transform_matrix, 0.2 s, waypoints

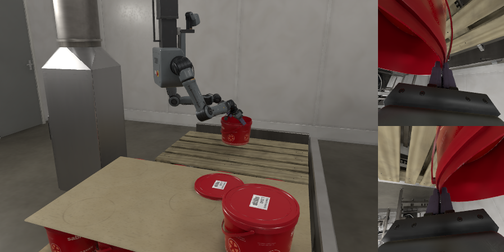R 582 -102 754, 64 1 -77, -1 100 1, 8. L 582 148 756, 64 0 -77, -1 100 -1, 8. Base. Camera -483 -2108 1412, 28 92 -29, 96 -29 0
right matrix: -0.772 -0.008 0.635 0.582 -0.002 1.000 0.011 -0.102 -0.635 0.007 -0.772 0.754; gripper: 0.008
left matrix: -0.768 -0.007 0.640 0.582 -0.011 1.000 -0.003 0.148 -0.640 -0.009 -0.768 0.756; gripper: 0.008
base: 0.000 0.000 0.000

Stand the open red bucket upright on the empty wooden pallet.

right matrix: -0.773 -0.005 0.635 0.591 -0.003 1.000 0.004 -0.087 -0.635 0.002 -0.773 0.716; gripper: 0.001
left matrix: -0.768 -0.001 0.641 0.591 -0.004 1.000 -0.003 0.162 -0.641 -0.005 -0.768 0.716; gripper: 0.001
